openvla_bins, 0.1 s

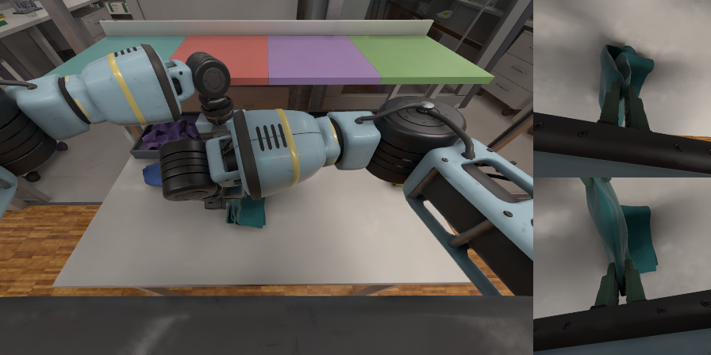R -89 40 467, 9 23 97, 100 -4 -9, 10. L -92 -61 524, 10 66 75, 99 -5 -10, 9. Base. Head 0 52. Camera 1336, 0 -62 -78

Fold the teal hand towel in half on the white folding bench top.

129 128 128 128 128 128 12 129 128 128 128 128 128 10 128 128 128 128 128
